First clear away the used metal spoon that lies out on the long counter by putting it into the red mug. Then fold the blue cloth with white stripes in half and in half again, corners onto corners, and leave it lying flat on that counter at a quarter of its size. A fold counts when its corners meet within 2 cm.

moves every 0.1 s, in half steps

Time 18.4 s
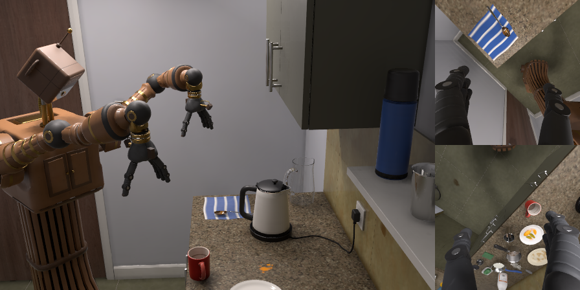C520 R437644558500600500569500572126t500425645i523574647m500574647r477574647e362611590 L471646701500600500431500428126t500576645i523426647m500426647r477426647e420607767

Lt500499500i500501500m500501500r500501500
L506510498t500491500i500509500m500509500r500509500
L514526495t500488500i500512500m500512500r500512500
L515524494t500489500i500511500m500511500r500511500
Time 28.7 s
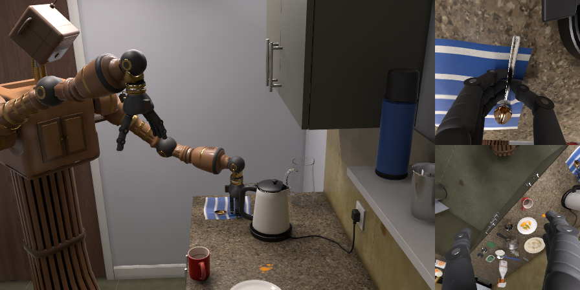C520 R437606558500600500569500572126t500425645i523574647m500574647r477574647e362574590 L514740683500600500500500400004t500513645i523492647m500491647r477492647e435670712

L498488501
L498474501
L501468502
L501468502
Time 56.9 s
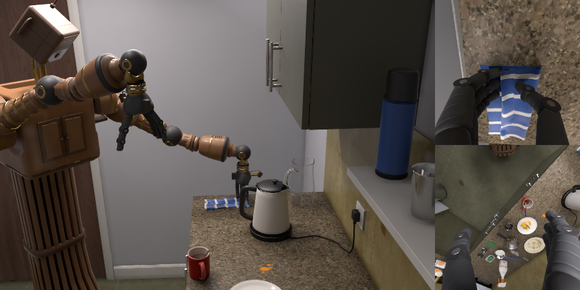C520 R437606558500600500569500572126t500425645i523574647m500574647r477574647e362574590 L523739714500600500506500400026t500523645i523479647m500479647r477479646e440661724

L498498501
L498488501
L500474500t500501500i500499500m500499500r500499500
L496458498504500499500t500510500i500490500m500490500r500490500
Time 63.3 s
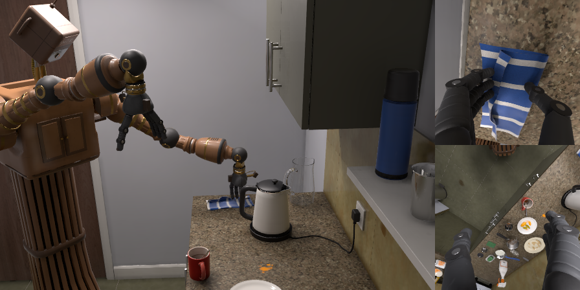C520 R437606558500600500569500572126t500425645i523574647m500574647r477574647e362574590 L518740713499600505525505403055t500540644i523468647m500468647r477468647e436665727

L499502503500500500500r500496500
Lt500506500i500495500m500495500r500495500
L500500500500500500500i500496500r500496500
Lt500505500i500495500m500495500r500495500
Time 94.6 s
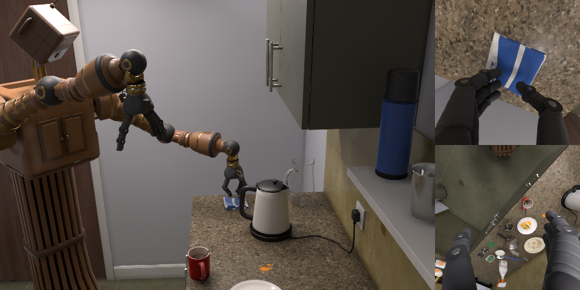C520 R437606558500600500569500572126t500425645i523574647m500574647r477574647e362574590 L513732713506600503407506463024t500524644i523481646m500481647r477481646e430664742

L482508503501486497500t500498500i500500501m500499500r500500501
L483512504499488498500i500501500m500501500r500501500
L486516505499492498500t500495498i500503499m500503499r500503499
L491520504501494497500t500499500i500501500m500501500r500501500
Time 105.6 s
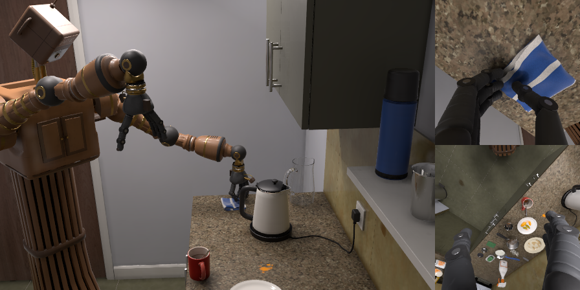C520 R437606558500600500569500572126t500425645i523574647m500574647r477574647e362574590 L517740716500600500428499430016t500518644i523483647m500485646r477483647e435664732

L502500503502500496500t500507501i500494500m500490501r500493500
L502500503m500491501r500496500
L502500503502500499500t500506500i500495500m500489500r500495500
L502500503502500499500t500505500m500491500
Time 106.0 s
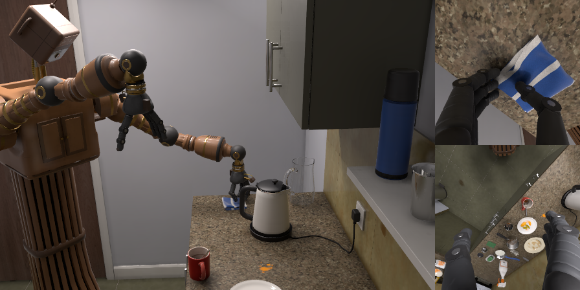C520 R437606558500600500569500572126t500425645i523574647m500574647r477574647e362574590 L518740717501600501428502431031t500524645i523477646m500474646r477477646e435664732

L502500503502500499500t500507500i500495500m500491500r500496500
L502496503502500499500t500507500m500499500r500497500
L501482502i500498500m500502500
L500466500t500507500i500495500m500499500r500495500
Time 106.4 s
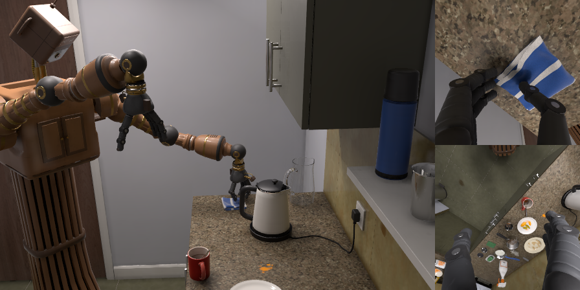C520 R438606558500600500569500572126t500425645i523574647m500574647r477574647e362574590 L519738717502600502428503431041t500530645i523474647m500471646r477474647e435664733

L498460497t500512500i500487500m500490500r500487500
L497460492498500501500t500510500
L496464483497500502500
L495470482498500504500t500503500
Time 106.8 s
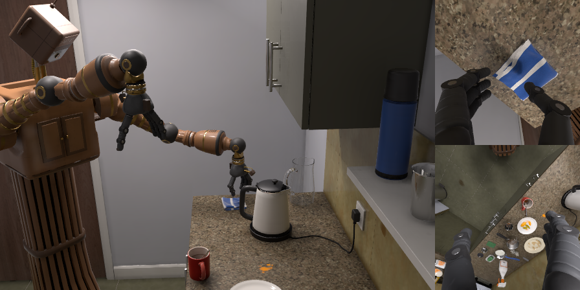C520 R437606558500600500569500572126t500425645i523574647m500574647r477574647e362574590 L518729715501600501428502431060t500540645i523462647m500462646r477462647e435662737

L496482488498500504500
hold
hold
hold
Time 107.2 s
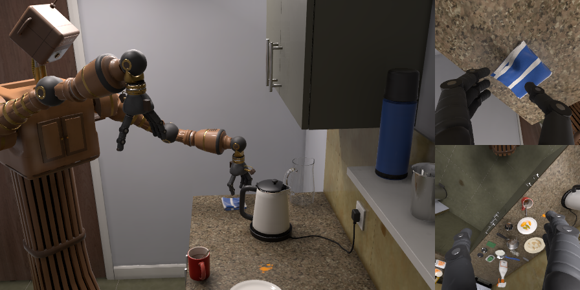C520 R438606558500600500569500572126t500425645i523574647m500574647r477574647e362574590 L518728714500600500428500431061t500540645i523461647m500461646r477462646e435661736

L489486495t500508500i500492500m500492500r500491500
L478472489t500517500i500483500m500483500r500483500
L465460481t500520500i500480500m500480500r500479500
L453454474t500516500m500485500
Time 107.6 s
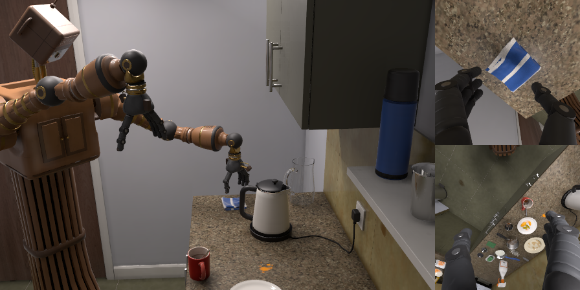C520 R438606558500600500569500572126t500425645i523574647m500574647r477574647e362574590 L512721711500600500428501431094t500556645i523444647m500444647r477444647e433660742

L441458468
L433464463
L428470460
L427476458
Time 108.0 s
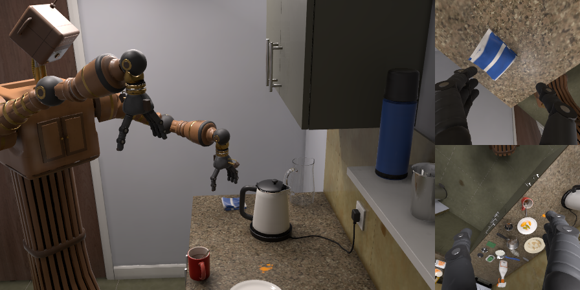C520 R437606558500600500569500572126t500425645i523574647m500574647r477574647e362574590 L499715704501600501428501431104t500562645i523440647m500439647r477439647e429656754

L426478459
L424476457
L424476457
L428478460
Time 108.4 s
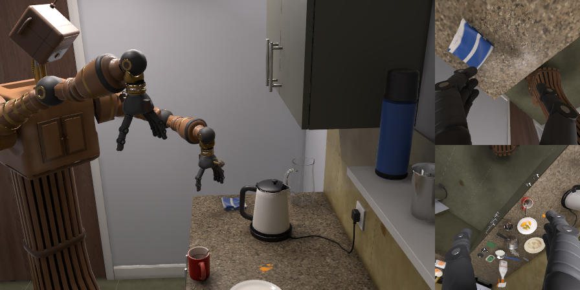C520 R437606558500600500569500572126t500425645i523574647m500574647r477574647e362574590 L481709694501600500428501431105t500562645i523440647m500439647r477439647e427651760

L441482468
L460486477
L479494488
hold
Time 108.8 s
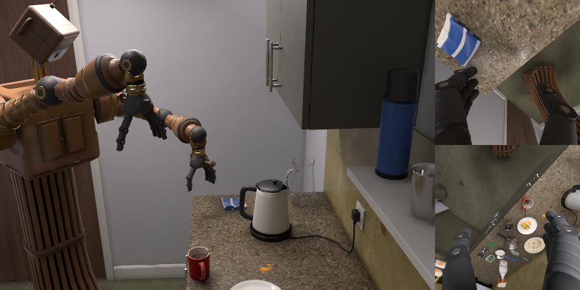C520 R437606558500600500569500572126t500425645i523574647m500574647r477574647e362574590 L473707689500600500428500431105t500562645i523440647m500439647r477439647e426650761

hold
hold
hold
L498498501
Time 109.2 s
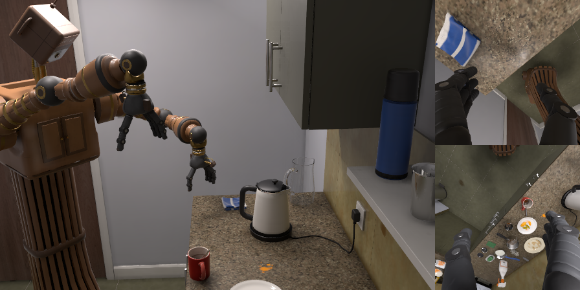C520 R437606558500600500569500572126t500425645i523574647m500574647r477574647e362574590 L473707689500600500428500431105t500562645i523440647m500439647r477439647e426650761

hold
hold
hold
hold
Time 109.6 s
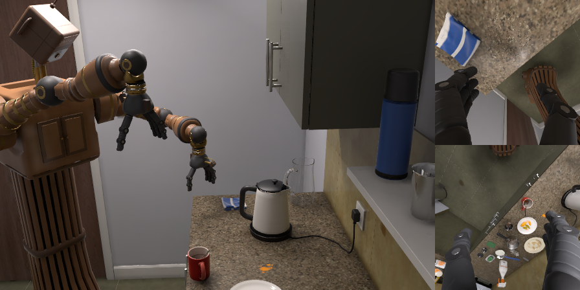C520 R438606558500600500569500572126t500425645i523574647m500574647r477574647e362574590 L473707690500600500428500431105t500562645i523440647m500439647r477439647e426650762

hold
hold
hold
hold
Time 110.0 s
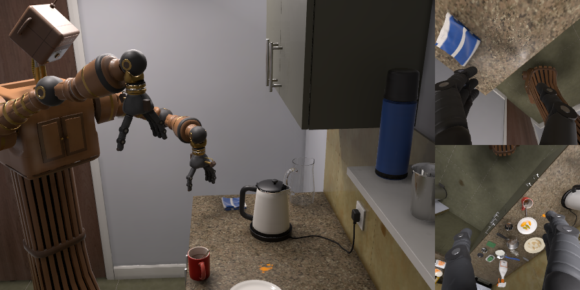C520 R437606558500600500569500572126t500425645i523574647m500574647r477574647e362574590 L473707690500600500428500431105t500562645i523440647m500439647r477439647e426650762

done
